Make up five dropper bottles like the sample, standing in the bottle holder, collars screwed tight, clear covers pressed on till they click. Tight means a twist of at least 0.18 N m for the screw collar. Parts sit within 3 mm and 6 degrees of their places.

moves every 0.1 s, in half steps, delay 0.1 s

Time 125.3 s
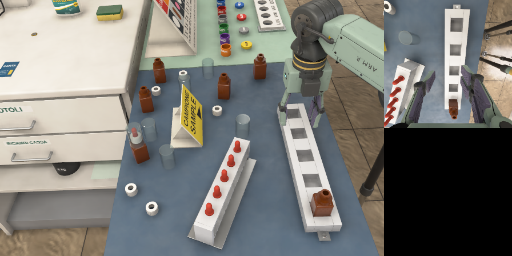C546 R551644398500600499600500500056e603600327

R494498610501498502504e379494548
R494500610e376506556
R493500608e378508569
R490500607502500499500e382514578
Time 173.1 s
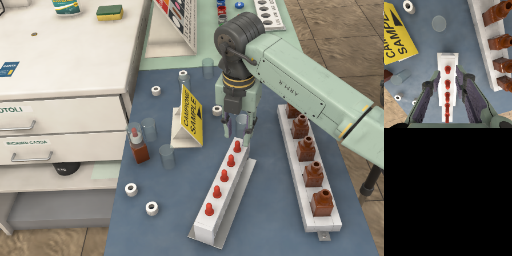C546 R515645386500600500592500460034e581610330

R500500500
hold
R500504500
R499510498500500500490
R500518500
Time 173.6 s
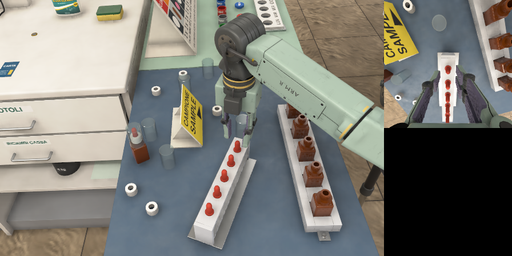C546 R515646386500600500592500460034e581610330

R501524502
R501526502e505502497
R500524500e509492500
R500518500e509488500
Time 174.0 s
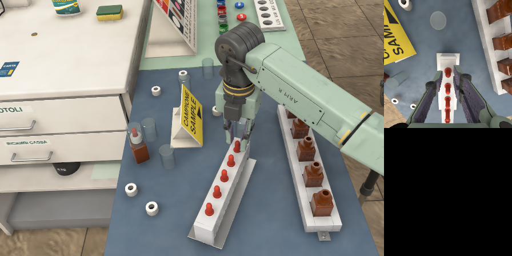C546 R515650386500600500592500460024e581611329

R500514500e509488500
R499508498e507492501
hold
hold
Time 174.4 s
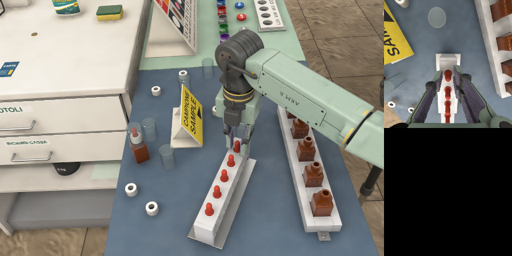C546 R515654386500600500592500460024e583609329

hold
R500500500500500500484
hold
hold
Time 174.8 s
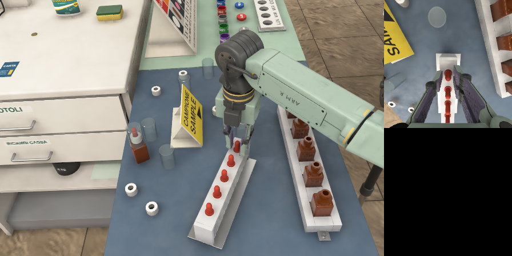C546 R515654386500600500592500460024e583609329

hold
hold
hold
R500500500500500500497
